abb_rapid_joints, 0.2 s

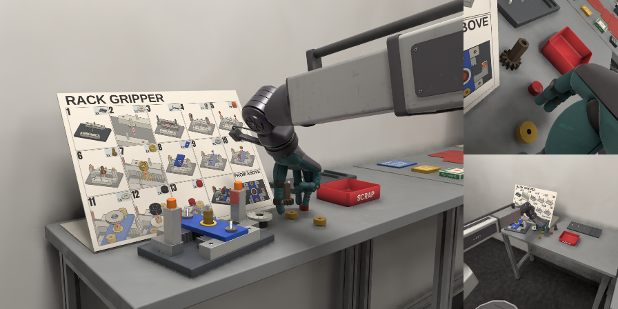R joints 9 79 171 -38 -74 87, 703 -208 33, 0 0 -100, 6 -100 0, 61, tips 15 9 122, 23 85 123, 7 86 123, -9 31 79, -18 32 70. Torso joints 713. Camera 165 490 280, 71 -69 -16, -70 -72 -1
MoveAbsJ [8.9,79.4,170.6,-37.6,-74.3,86.8], vmax, fine, tool0;
g_MoveTo 61.0;
Set_thumb [15.4,9.4,122.4];
Set_index [23.4,85.2,123.1];
Set_middle [6.7,85.6,123.3];
Set_ring [-8.8,31.5,78.6];
Set_little [-18.3,32.3,70.3];
Set_torso [713.2];

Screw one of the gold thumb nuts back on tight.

MoveAbsJ [8.8,78.3,172.5,-37.8,-73.4,87.5], vmax, fine, tool0;
g_MoveTo 42.7;
Set_thumb [15.4,20.4,122.4];
Set_index [23.4,75.2,123.1];
Set_middle [6.7,75.6,123.3];
Set_ring [-8.5,31.3,77.3];
Set_little [-17.9,32.1,70.0];
